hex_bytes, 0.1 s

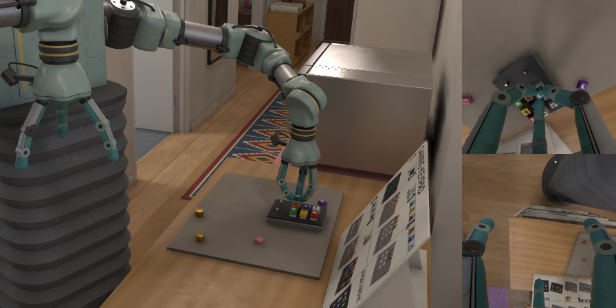R -263 371 893, 0 100 0, 65 0 76, 142, tips 0 -82 147, 71 41 147, -71 41 147. L 186 627 1265, 0 100 0, 34 0 94, 15, tips 0 15 147, 13 -7 147, -14 -8 146. Base. Camera 690, 1 38 92, 100 -4 0

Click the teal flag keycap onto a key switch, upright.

80080080080080080000080080080080080080080080080080080080D800800800FFD800800800800800800800800800800800800
